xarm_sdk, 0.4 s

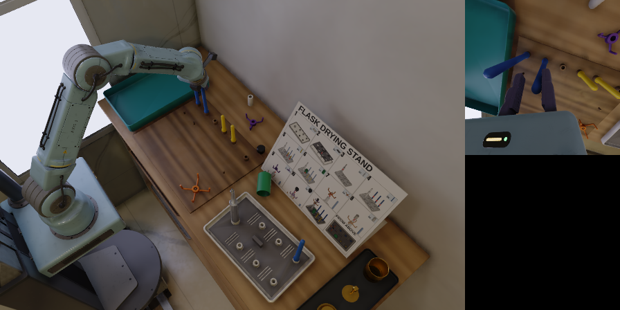R 682 89 164, 32 20 -93, 50 -87 -1, 30. Base. Camera 246 -743 1145, 29 45 -84, 80 -60 -5
arm.set_servo_cartesian([682.1, 89.3, 164.2, -179.2, -21.8, 29.6])
arm.set_gripper_position(350)
base.move(0.0, 0.0, 0.0)

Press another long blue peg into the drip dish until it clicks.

arm.set_servo_cartesian([682.0, 89.2, 164.2, -179.2, -21.8, 29.6])
arm.set_gripper_position(8)
base.move(0.0, -0.1, 0.0)
